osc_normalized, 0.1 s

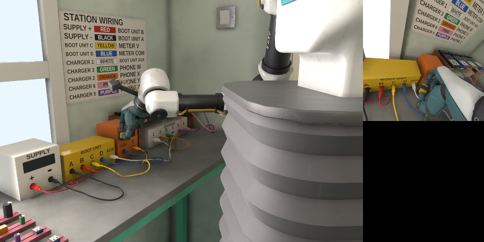R 380 -462 100, 30 -1 -95, 32 -94 11, 9, tips 18 30 107, 18 62 108, 6 45 63, -10 43 56, -22 42 51. Base. Camera 245 434 361, -5 -97 -23, -100 5 0

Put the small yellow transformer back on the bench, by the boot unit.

[-0.028, -0.002, -0.083, -0.001, 0.003, -0.010, 1.00, 0.000, 0.000, 0.000, 0.000, 0.000, 0.000, 0.000, 0.000, 0.000, 0.000, 0.000, 0.000, 0.000, 0.000, 0.000, 0.000, 0.000, 0.000]
